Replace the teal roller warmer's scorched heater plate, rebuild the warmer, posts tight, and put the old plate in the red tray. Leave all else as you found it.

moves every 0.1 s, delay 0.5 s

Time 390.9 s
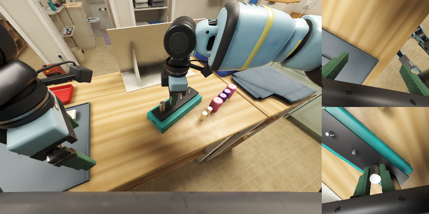C551 R512580318500600500515500401020e584524290 L453566271500600499566499425110e377515265 E500551

R501500500501443500500
R501500500500444500500
R501500500500444500500e500506501
R501500500500448500500
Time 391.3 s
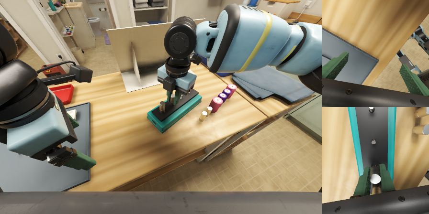C551 R512580318500600500588500453020e585528291 L453566271500600499566499425110e377515265 E500551

R501500500500467500500
hold
R501500500500498500500
hold
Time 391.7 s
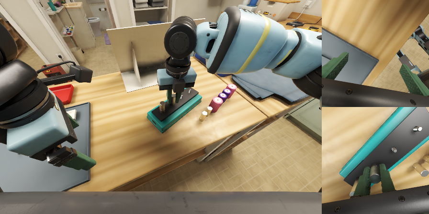C551 R512580318500600500594500534020e585530292 L453566271500600499566499425110e377515265 E500551

hold
R501500500500501500515
R501500500500501500510
hold
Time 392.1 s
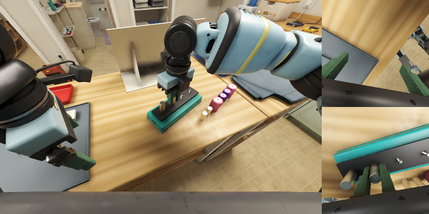C551 R512580318500600500580500560020e585531292 L453565271500600499566499425110e377515265 E500551

hold
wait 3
R499500500
R499500500500504500500
R499500500500523500500e500495499
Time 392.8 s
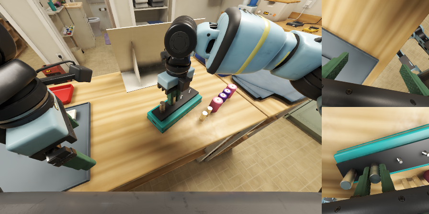C551 R512580318500600500580500560029e585531292 L453565271500600499566499425110e377515265 E500551

R500500500500544500500
R500500500500554500500e502493498
R500500500500556500500
R500499501500556500500
R499499500500556500500e498492499
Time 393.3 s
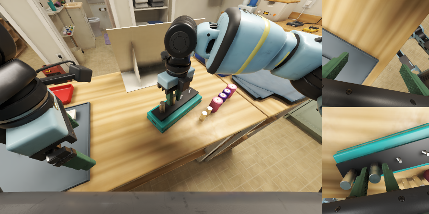C551 R512580318500600500581500558030e585531292 L453565271500600499566499425110e377515265 E500551

R500500500500556500500
R500500500500557500500
R500500500500557500500e499491498
R500499500500556500500
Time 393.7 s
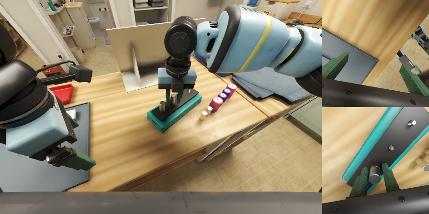C551 R512580318500600501598500480030e585528291 L453565271500600499566499425110e377515265 E500551

R500499500500556500500
R500501500500556500500e498494499
R500501500500556500500
R500500499500556500500e498491498
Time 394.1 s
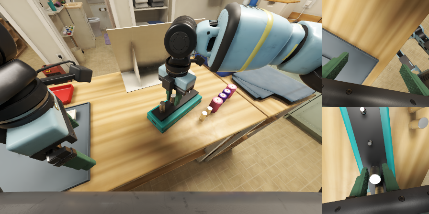C551 R512580318500600500560500420030e585527291 L453566271500600499566499425110e377515265 E500551

R500500499500556500500
R500499500500556500500e499489497
R500500500500557500500
R500500500500557500500e497489497
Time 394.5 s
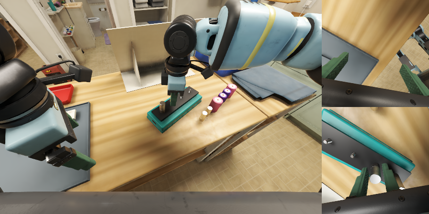C551 R512580317501600500481500402030e584523290 L453565271500600499566499425110e377515265 E500551

R500500500500556500500
R501499500500556500500
R500500500500556501500e499489496
R500501500500556501500
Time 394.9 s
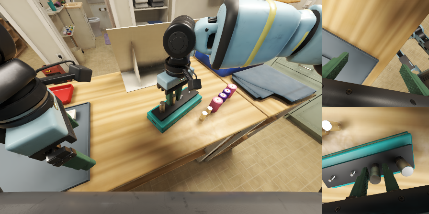C551 R512580317501600500415500448030e583519289 L453565271500600499566499425110e377515265 E500551

R500500500500556500500
R500500500500552500500e495488496
R500499501500533500500
R500499500500513500500
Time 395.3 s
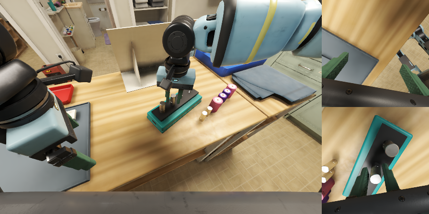C551 R512580317500600499404501529030e582515288 L453566271500600499566499425110e377515265 E500551

R500500500
R500500500500500500487
hold
R500500500
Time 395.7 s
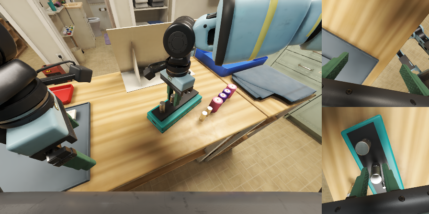C551 R511580317499600500455500589030e581510287 L453566271500600499566499425110e377515265 E500551

hold
R500500500500496500500
R500500500500476500496
R500500499500455500500
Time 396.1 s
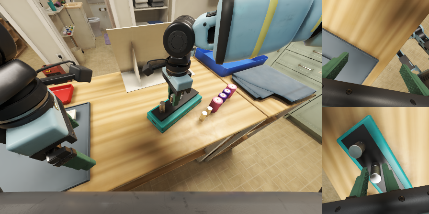C551 R511580318499600500465500594029e580509286 L453565271500600499566499425110e377515265 E500551

R500500499500446500500e502510504
R500500499500444500500
R500500499500444500500
R501501499500444500500e503510503
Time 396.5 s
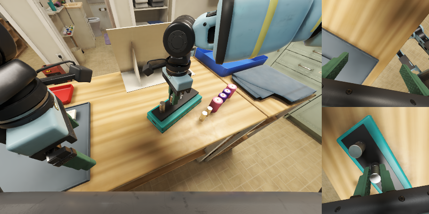C551 R511580318499600500460500591020e581510287 L453565271500600499566499425110e377515265 E500551

R501501499500444500500
R501501499500444500500e503508502
R501501499500444500500
R501501499500443500500
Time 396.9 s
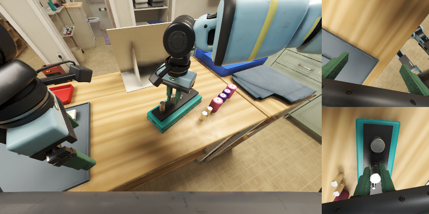C551 R511580317500600499411500545019e582514288 L453566271500600499566499425110e377515265 E500551

R501501499500443499500e502509502
R501501499500444499500
R501501499500444500500e502506501
R501501499500444500500
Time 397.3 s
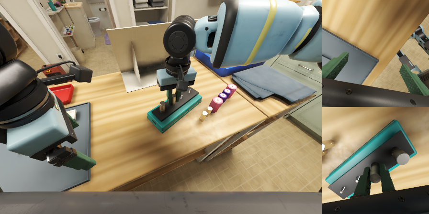C551 R512580317500600499407500465019e583518289 L453566271500600499566499425110e377515265 E500551

R501501500500444500500
R501501500500443500500e500508502
R501501500501443500500
R501501500501444500500e501505501
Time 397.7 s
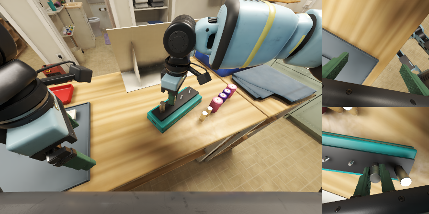C551 R512580317500600500464500407019e584522290 L453566271500600499566499425110e377515265 E500551

R501501500500444500500
R501501500500444500500
R501501500500444500500e501507501
R501501500500444500500
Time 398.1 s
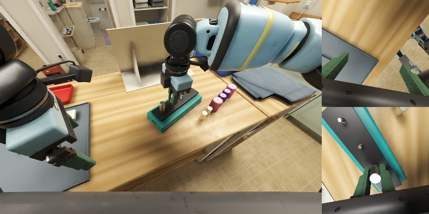C551 R512580318500600500545500411019e584525291 L453565271500600499566499425110e377515265 E500551

R501501500500444500500e499504501
R501501500500447500500
R501501500500466500500
hold
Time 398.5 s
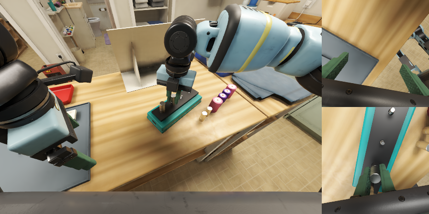C551 R512580318500600500596500473019e585529292 L453566271500600499566499425110e377515265 E500551

hold
R500501500500500500500
hold
R500501500500500500515
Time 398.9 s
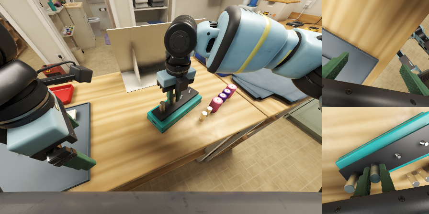C551 R512580318500600500582500557019e585531292 L453566271500600499566499425110e377515265 E500551

R500501500500501500510
hold
hold
R500500500500504500500
R500500500500523500500e501497499
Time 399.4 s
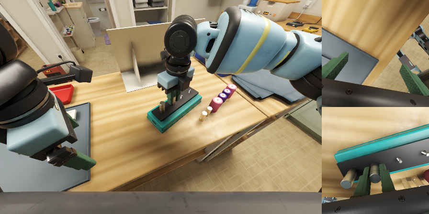C551 R512580318500600500580500561025e584531292 L453566271500600499566499425110e377515265 E500551

R500500500500544500500
R500499500500554500500e499493499
R500500500500556500500
R500499501500556500500e499493499
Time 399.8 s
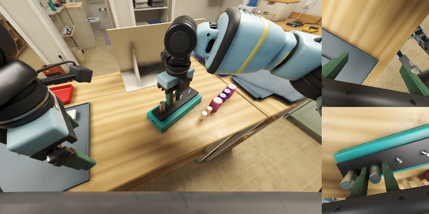C551 R512580318500600500580500560029e584531292 L453566271500600499566499425110e377515265 E500551

R500500501500556500500
R500500501500556500500e498492499
R500500500500556500500
R500499500500556500500e499490498
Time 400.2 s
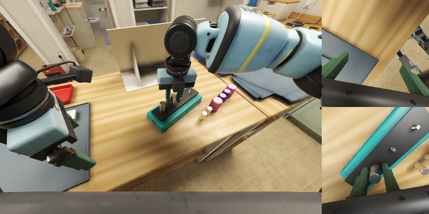C551 R512580318500600501599500490029e585529292 L453565271500600499566499425110e377515265 E500551

R500500499500557500500
R500500500500557500500
R500500500500556500500e500493498
R501500500500556500500
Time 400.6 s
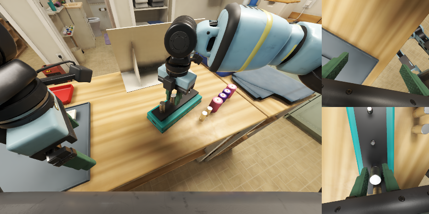C551 R512580318500600500568500426029e584527291 L453566271500600499566499425110e377515265 E500551

R500500499500556500500e498491498
R500500499500556500500
R500500500500556500500e498491498
R500500500500556500500
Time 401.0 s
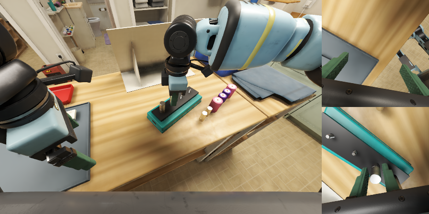C551 R512580318500600500491500400029e584524291 L453566271500600499566499425110e377515265 E500551

R500500500500556500500e497489497
R500500500500557500500
R499500500500557501500
R500500500500556501500e498488496
